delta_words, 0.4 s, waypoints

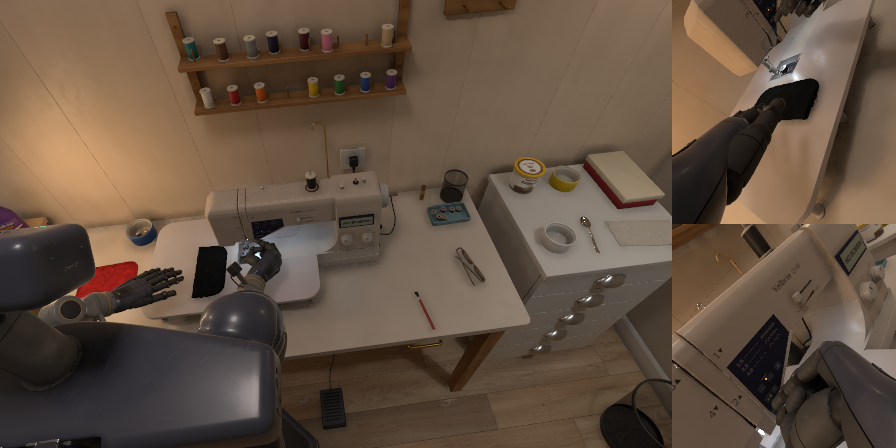R -253 837 633, -46 24 85, 88 0 48, 0, tips 21 44 80, 17 48 124, 6 44 74, -10 40 66, -22 39 60. L -527 907 476, 5 99 15, -61 15 -78, 29, tips 56 -104 74, 27 -144 97, 4 -153 101, -18 -145 98, -40 -123 85. Base. Camera 1749, -3 77 64, 100 4 0

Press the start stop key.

R left 1 up 1 away 10t500500500i500500500m500500500r500500500l500500500 L right 0 tipaway 0 close 1t500500500i500501501m500500500r500500500l500500500 B500500500
